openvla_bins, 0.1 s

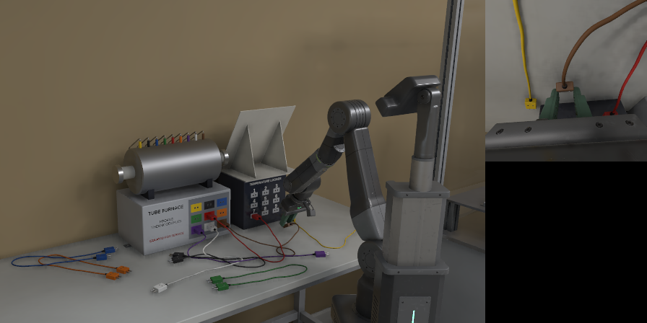R 167 234 2051, -30 73 61, -81 13 -56, 24. Base. Camera 781, 1 -97 -25

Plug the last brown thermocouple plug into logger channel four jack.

128 131 128 128 128 128 0 128 128 128
